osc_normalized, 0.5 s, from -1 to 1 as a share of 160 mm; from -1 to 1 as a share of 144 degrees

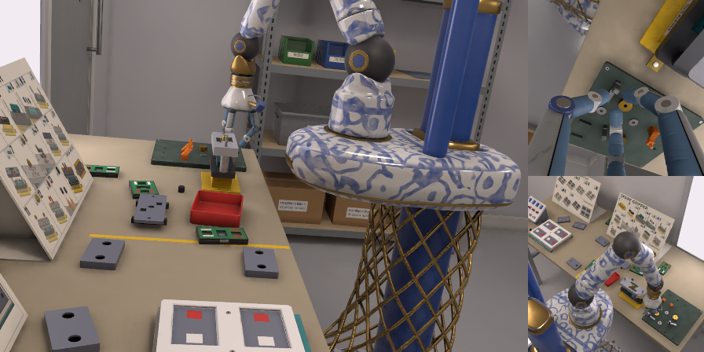R 308 -220 61, 0 0 -100, 100 -6 0, 21, tips 0 -18 146, 16 9 147, -16 9 147. Base. Camera 570 1261 426, -22 -93 -29, -97 20 12

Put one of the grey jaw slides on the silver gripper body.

[-0.004, 0.002, -0.151, 0.000, 0.000, 0.000, 0.71, 0.000, 0.000, 0.000, -0.007, -0.005, -0.002, 0.000, 0.000, 0.000, 0.000, 0.000, 0.000]
